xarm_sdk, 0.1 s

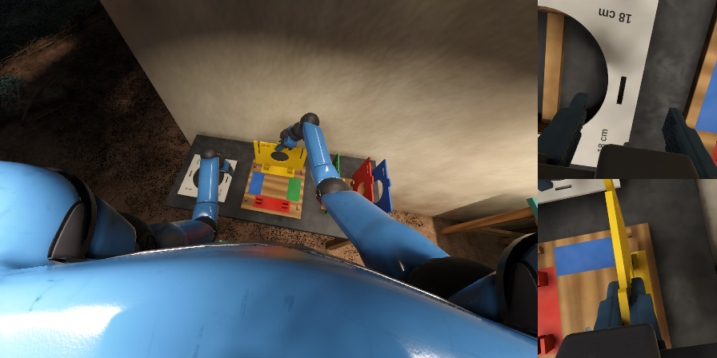R 640 34 1000, 3 53 -85, 100 -5 0, 10. L 521 304 888, 17 -1 -99, -5 -100 0, 76. Base. Camera 93 8 1725, 45 6 -89, 13 -99 0
right.set_servo_cartesian([640.1, 33.7, 1000.0, 180.0, -31.8, 87.3])
right.set_gripper_position(92)
left.set_servo_cartesian([521.1, 304.1, 888.3, -179.8, -9.9, -2.8])
left.set_gripper_position(687)
base.move(0.0, 0.0, 0.0)

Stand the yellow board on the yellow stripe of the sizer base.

right.set_servo_cartesian([641.1, 33.5, 990.4, 179.9, -32.2, 86.9])
right.set_gripper_position(0)
left.set_servo_cartesian([521.2, 304.1, 888.2, -179.8, -9.9, -2.8])
base.move(0.0, 0.2, 0.0)
